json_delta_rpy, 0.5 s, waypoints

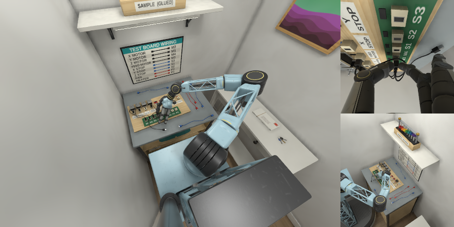R 533 75 74, -7 61 -79, -100 -5 5, 10, tips 0 -20 175, 30 101 174, 0 13 178, -30 94 177. Base. Camera 5 178 898, 50 -20 -84, -37 -93 0

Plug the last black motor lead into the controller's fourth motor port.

{"arm": {"position": {"x": -0.6, "y": 0.2, "z": -8.3}, "grip": 0.00, "thumb": {"thumb_x": 0.0, "thumb_y": 9.1, "thumb_z": -3.1}, "index": {"index_x": 0.0, "index_y": 6.1, "index_z": -3.6}, "middle": {"middle_x": 0.0, "middle_y": -15.0, "middle_z": -6.0}, "ring": {"ring_x": 0.0, "ring_y": -0.8, "ring_z": -0.1}}, "base": {"forward": 0.1, "left": 0.0, "turn_left": 0.0}}
